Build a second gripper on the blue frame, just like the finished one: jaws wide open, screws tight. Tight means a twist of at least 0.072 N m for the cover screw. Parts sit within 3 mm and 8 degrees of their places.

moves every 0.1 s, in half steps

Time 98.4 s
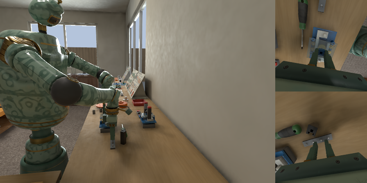C512 R472605443500600501511501401024e447531378 L457592493500600500401500486019e437537562

R499516501500484500500 L497522497500494500500
R500504500
hold
L500498500
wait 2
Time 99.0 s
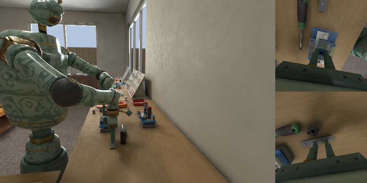C512 R472607443500600501516501401024e447532378 L457594492500600500401500484019e436538562

hold
L501500501
hold
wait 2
L496502501
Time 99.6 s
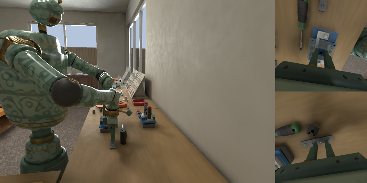C512 R472607443500600501516501401024e447532378 L458594493500600500401500484019e436538562

L493506504499498501500
L496506504
L497504503
L497502500
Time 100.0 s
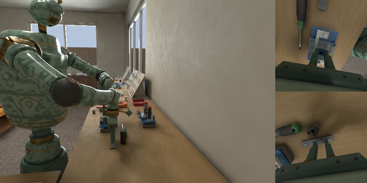C512 R472607443500600501516501401024e447532378 L457596493500600499401499483019e435539563

L497500500
hold
hold
R496506501499500499500 L499498499
R496514501 L500498497
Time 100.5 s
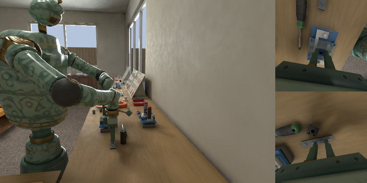C512 R472607443500600500516500401024e447532378 L457595493500600499401499483019e435539563

R496518501
R500518500 L500498500
R501514499
R500508500500500500476 L500498500501500499514
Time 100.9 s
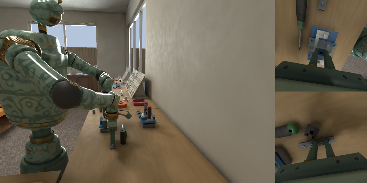C512 R472611443500600500516500401024e446534379 L457595493499600499401499483019e435539562

L500500500501500499511
R500500500
hold
R500496500500498500500 L499494501
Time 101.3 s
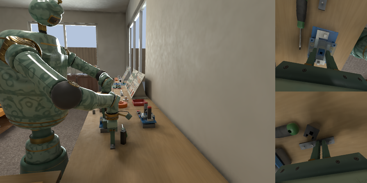C512 R472611443500600500516500401008e446535379 L457595493500600500401500483030e435539562

R499478501500492500500 L497468503
R500456503500482500500 L496440510
R499440507500466500500 L495422540500502500505
R497434514500452500500 L493422575500500500507
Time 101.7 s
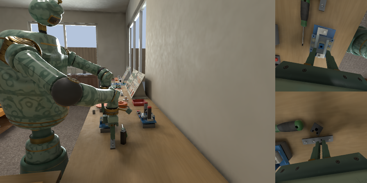C512 R472604444500600500530500404008e448531378 L456585497500600500401500484035e437532567

R496438530500446500500 L489438608e464458596
R493448544499444501500 L487460625500500503505
R493456555499442501500 L487480633
R493462564500440500500 L487492633501500501503
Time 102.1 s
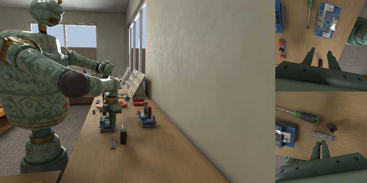C512 R471592452500600500566500425008e453526383 L454575521500600499401500484042e426524588

R492470568500442500500 L491500634
R489478571500442500500 L495504633
R489486574500442500500 L495506627
R489490576501442499500 L491508615
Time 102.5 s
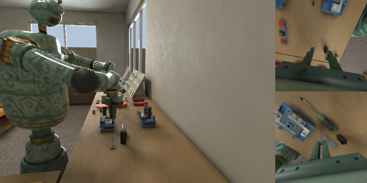C512 R469587467500600500592500460008e458525396 L452576549500600499401500484045e405519604

R493492575501444499500 L492520585
R496498572501444501500 L495530554
R495508562501448501500 L497522525
R493516550501456499500
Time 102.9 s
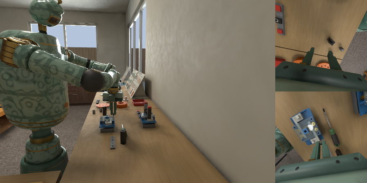C512 R468587483499600500600501500008e459528411 L451581562500600500401500484045e396518608

R493524530501470499500
R496528513501480499500
R499520501
R500506500500498500500
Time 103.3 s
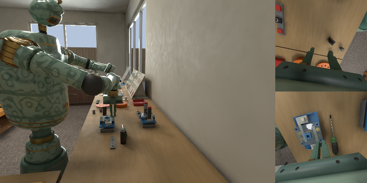C512 R467592487500600500599500517008e458532415 L451580562500600500401500484045e396518608

L499500499
hold
hold
hold
R499504501
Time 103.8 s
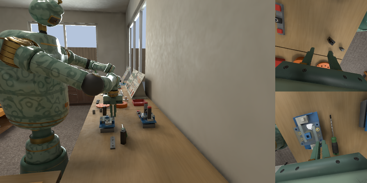C512 R467592487500600500599500517008e458532415 L451581562500600500401500484045e396518608

R500510503
R499510501501500499500e493516499
R499506499
R499504496
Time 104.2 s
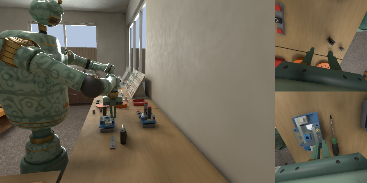C512 R467594487500600501599500517008e457534415 L451581562500600500401500484045e396518608

hold
hold
hold
R499496501
R499494504500500503500
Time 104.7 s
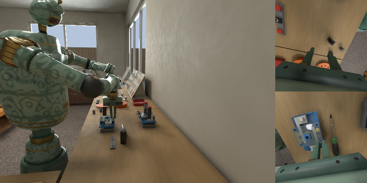C512 R467594487500600501599500516008e457534415 L451581562500600500401500484045e396518608

R499498501
R500504497
R500506497
R497506500
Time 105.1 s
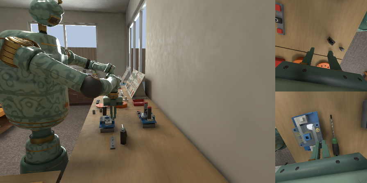C512 R467595487499600501599501517008e457534415 L451581562500600500401500484045e396518608

hold
hold
R500498500
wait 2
R500498500500500497500
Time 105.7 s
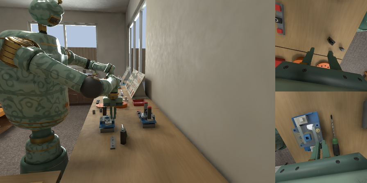C512 R467595487499600501599501517008e456535415 L451581562500600500401500484045e396518608

R501498501
R500502500
R500504500
R499504499
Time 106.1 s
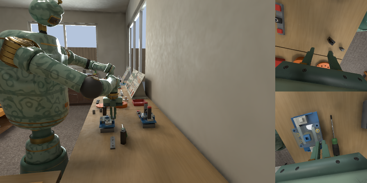C512 R467596487500600501599500517008e456535415 L451581562500600500401500484045e396518608

R500504500500508500500
R500504500500550500500
R500500500500594500500
R499500499501616499500
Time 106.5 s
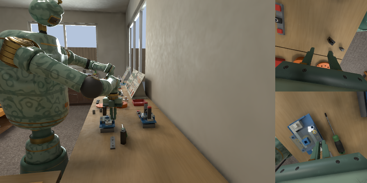C512 R467596487500600501600500492008e457534416 L451581562500600500401500484045e396518608

R499500499501620499500
R499500499500620500500
R500500500500620500500
R499500499500620500500
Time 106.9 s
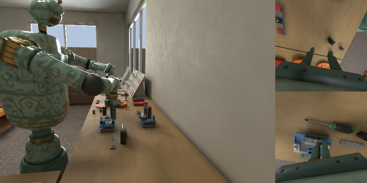C512 R467596487501600501547500412008e458532416 L451581562500600500401500484045e396518608

R499500499500620500500
R499498499500622500500
R499498499501622501500
R499498499501620501500
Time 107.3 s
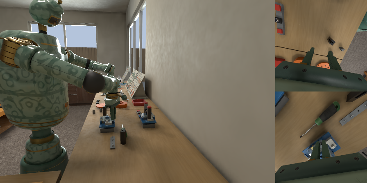C512 R467596487501600500461500408008e459529416 L451581562500600500401500484045e396518608

R499500499500620500500
R497500500500622500500
R497500500500622500500
R497500500501620501500
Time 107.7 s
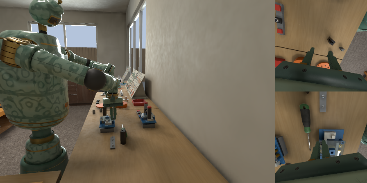C512 R467596487501600499404501473008e460526417 L451581562500600500401500484045e396518608

R497500500501620501500
R497500500501622501500
R497500500500622500500
R497500500501620501500
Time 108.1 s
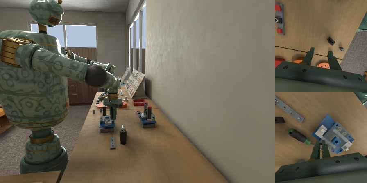C512 R467596487500600499419500558008e461523417 L451581562500600500401500484045e396518608

R497500500501620501500
R497500500500620503500
R497500500501622501500e501492501
R497500500500622500500
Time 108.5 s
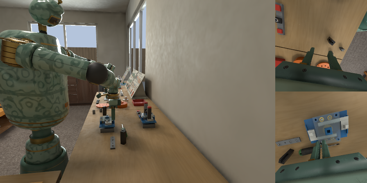C512 R467596487499600500495500600008e462520418 L451581562500600500401500484045e396518608

R499500499500620500500
R499500499501620501500
R500500500500612500500
R499500501500572500500
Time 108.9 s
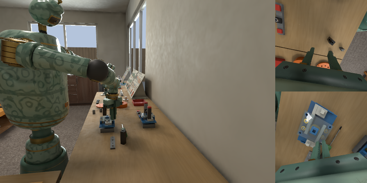C512 R467596487500600501573500569008e462517418 L451581562500600500401500484045e396518608

R499500501500528500500
hold
hold
R499500499500500500514
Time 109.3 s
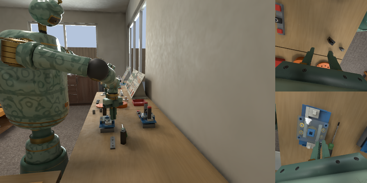C512 R467596487500600501581500559008e462517419 L451581562500600500401500484045e396518608

R499500499500500500508
hold
hold
R500496500500498500500
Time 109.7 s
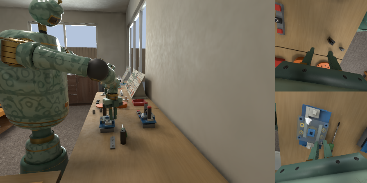C512 R467597487500600501581500559016e462517419 L451581562500600500401500484045e396518608

R501480496500484500500
R501464487500464500500
R504464467500438500500
R507476448500418500500
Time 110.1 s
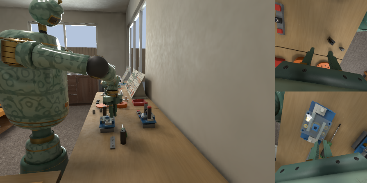C512 R467591484500600501563500578016e463514414 L451581562500600500401500484045e396518608

R507486439500406500500
R505494435500402500505
R505498435500402500500
R505500435497402500500 L500496497
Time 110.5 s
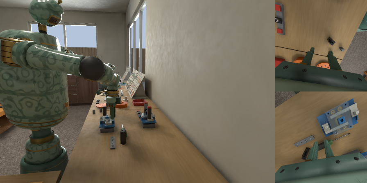C512 R469589471500600501497499600021e461515400 L451581562500600500401500484045e396518608

R505502435497402500500 L503482477500494500500
R505500435500402500500 L505468452500488500503
R505498435500402500500 L509472417500482500500
R504498436499402499500 L515484388500480500493
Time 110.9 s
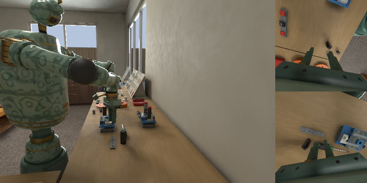C512 R470589458500600500438499579021e457516387 L452576555500600500403500478048e403519605

R507498436499402499500e471512444 L519492375500478500500
R507500433500402500505 L519496373500476500496
R507502433500402500500 L520498371500476500500
R507502433499402499500 L520498368500476500495e591512405
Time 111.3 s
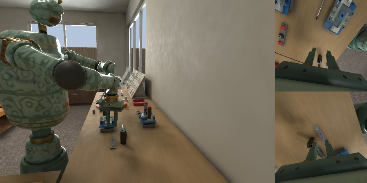C512 R472589443500600501400500509026e450519375 L457575525500600500408500460036e425522590

R504500434499402499500 L522500370500476500500e580512396
R501500434500402500500 L523504371497476500496
R501500436500402500500 L523510374499476499500
R502502438500402500500 L523516374499476499497
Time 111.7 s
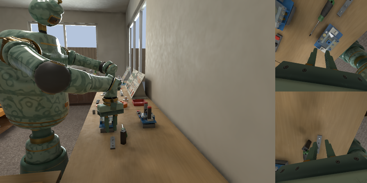C512 R473589429500600501419501441026e442519365 L462576498500600501417500444027e441523566

R507500433499402499503 L523524374499476499500
R509502433499402499500 L523534377499476499500e519526381
R510506439500408500495 L518552385497476500500
R508514449500416500500 L514570398496476499500
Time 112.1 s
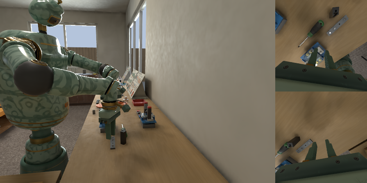C512 R475590415500600501477501403024e435518357 L467584472499600501428500430024e446527540

R507518465500432500500 L512588422497478497500
R503520480499450499500 L511594446497480497500
R501512493499472499500 L505584472499484499500
R499504499500490500500 L503564489499488499500
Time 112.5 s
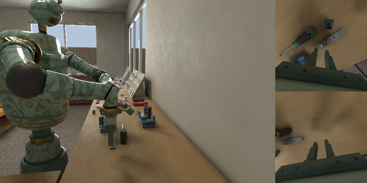C512 R476594410500600500515500401024e432519355 L469602459499600501439500421024e441537524

L501536499
hold
L500502503499498499500
hold
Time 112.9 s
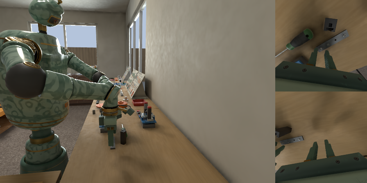C512 R476594410500600500516500401024e432519355 L469606459500600500442500419024e440539523

hold
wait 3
R500498503
hold
hold
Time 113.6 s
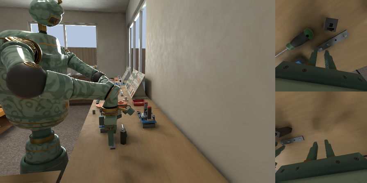C512 R476594410500600500516500401024e432519355 L469606459500600500442500419024e440539523

hold
L503506500
L506512500500502500500
L504516499
L501516499
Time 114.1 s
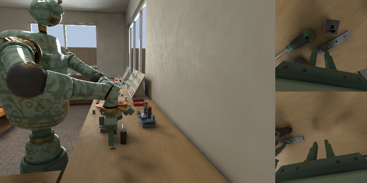C512 R476594410500600500516500401024e432519355 L470609458500600500441500419024e439540522

L500514500
L500508500499500499476
R500500500
L499500501
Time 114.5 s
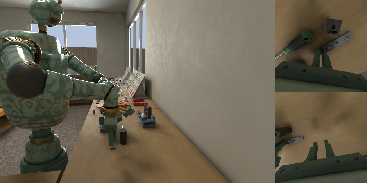C512 R476594410500600500516500401024e432520355 L470611458500600499441500419008e438541522

hold
L499496501500498500500
L500478503500492500500
L500456503500484500500
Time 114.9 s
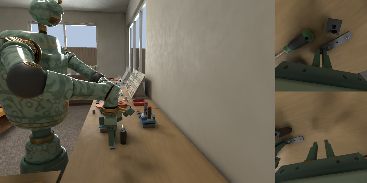C512 R476594410500600500516501401024e432520355 L470609459500600499443500418008e439540523

L496438510500468500500
L489432517501454501500
L483436531501446501500
L475442543501444501500
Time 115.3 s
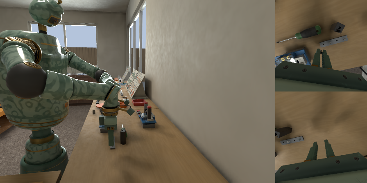C512 R476594410500600501516501401024e432520355 L468596462501600500470500405008e443534530

L468452553501444501500
L464464560500444503500
L461474562500442503500
L459480564501442501500
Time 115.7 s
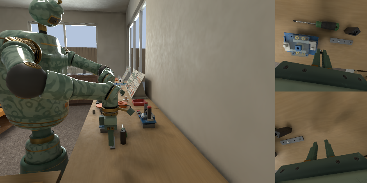C512 R476594410500600501516501401024e432520355 L461587474501600499512499401008e445529545

L458488565501444501500
L459496570500444503500
L461500571500442503500
L459504570501444501500e478496568
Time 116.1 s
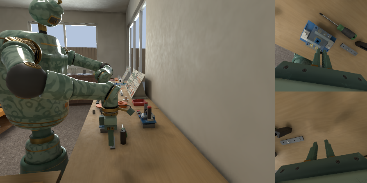C512 R476594410500600501516501401024e432520355 L453586488501600500551499414008e443525560

L464510560501450501500
L469516545501456501500
L479524527501468501500
L490528513500482500500
